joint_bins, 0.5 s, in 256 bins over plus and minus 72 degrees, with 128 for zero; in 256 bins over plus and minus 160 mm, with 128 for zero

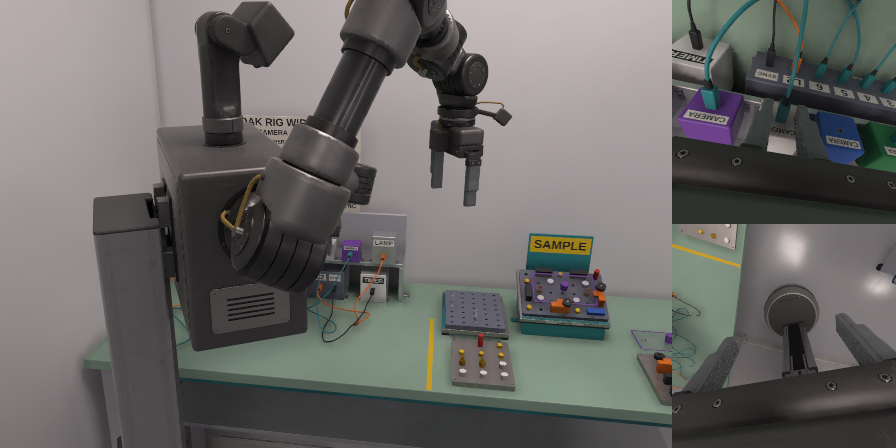R joints 153 -4 -135 101 -28 54 -161, 456 -28 559, 0 0 -100, 0 -100 0, 110. L joints 73 12 96 80 68 -25 -115, 441 681 175, 15 27 -95, -87 49 0, 25. Torso joints 919. Base. Camera -115 -999 883, 32 89 -33, 94 -34 0

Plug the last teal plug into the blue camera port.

128 128 128 128 128 128 128 255 135 122 133 155 127 132 126 69 127 128 128 128
